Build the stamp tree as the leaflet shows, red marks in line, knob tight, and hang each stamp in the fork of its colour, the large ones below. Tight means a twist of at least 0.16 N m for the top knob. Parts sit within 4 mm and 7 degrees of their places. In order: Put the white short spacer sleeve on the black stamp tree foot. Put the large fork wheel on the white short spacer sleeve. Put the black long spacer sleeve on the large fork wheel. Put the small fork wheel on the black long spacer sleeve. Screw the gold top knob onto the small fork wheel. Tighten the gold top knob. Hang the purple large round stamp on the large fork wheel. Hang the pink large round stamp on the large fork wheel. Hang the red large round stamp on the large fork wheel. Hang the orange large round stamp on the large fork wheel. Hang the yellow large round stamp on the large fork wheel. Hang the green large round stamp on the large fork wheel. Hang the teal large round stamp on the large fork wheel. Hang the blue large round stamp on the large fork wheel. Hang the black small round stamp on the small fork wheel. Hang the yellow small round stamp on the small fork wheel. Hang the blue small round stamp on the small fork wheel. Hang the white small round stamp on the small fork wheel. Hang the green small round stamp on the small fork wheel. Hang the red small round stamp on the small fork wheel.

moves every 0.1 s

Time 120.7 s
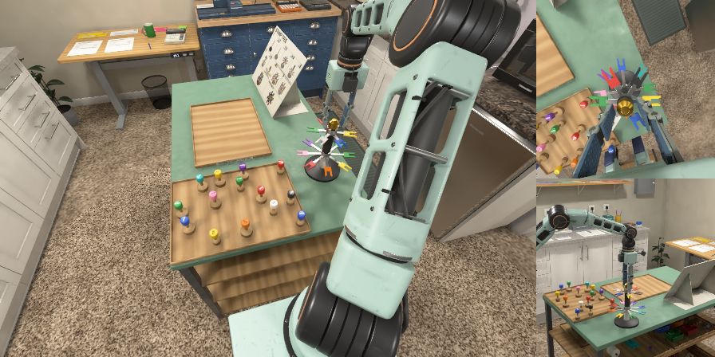C549 R553614411500600500600500507047e549523326 E485550

R499500500500500500460
R500500500500500500460
R500500500500500500466
hold
hold
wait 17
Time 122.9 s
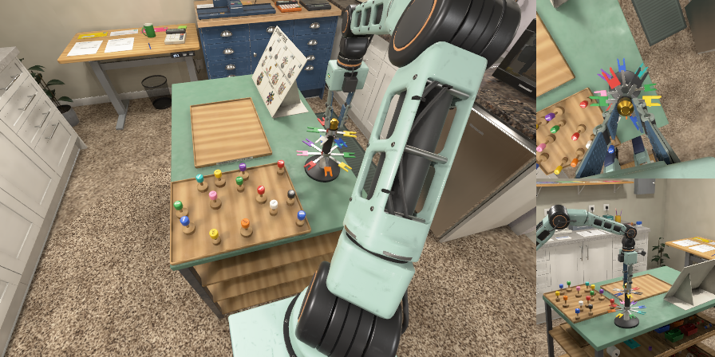C549 R552614411500600500600500507030e549523326 E485550

R500500500500502500500
R500500500500507500500
R500500500500512500500
R500500500500515500500
R500500500500516500500
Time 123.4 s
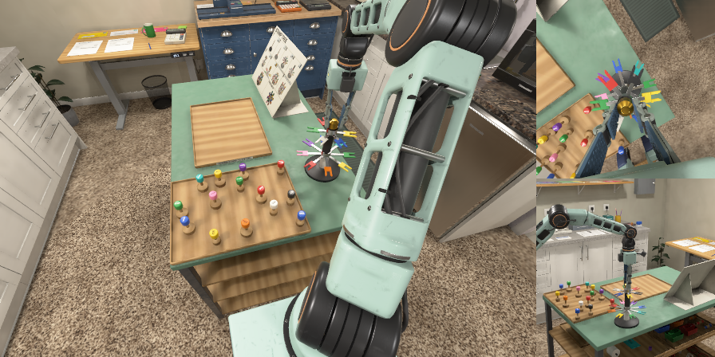C549 R552614411500600500599500488030e548523326 E485550

R500500500500516500500
R500500500500515500500
R500500500500515500500
R500500500500516500500
R500500500500515500500
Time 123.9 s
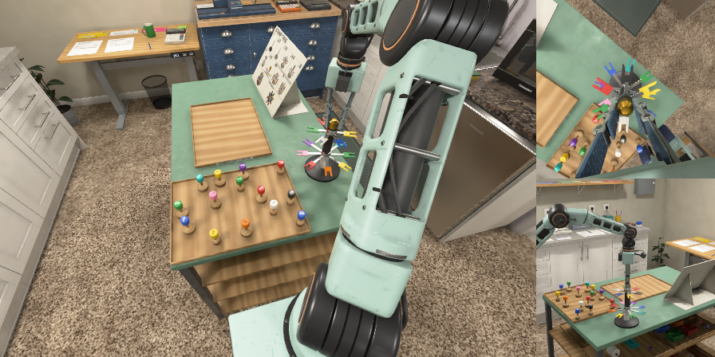C549 R552614411500600500592500460030e546522327 E485550

R501500500500515500500
R501500500500516500500
R501500500500516500500
R501500500500515500500
R501500500500515500500
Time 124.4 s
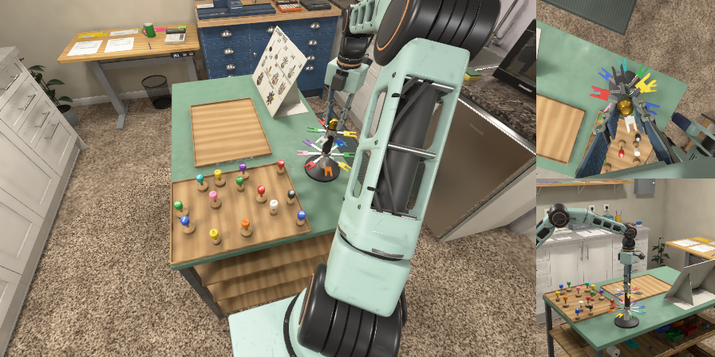C549 R552614411500600500577500436030e544522327 E485550

R500500501500515500500
R500500501500515500500
R500500500500515500500
R500500500500514500500
R500500500500508500500
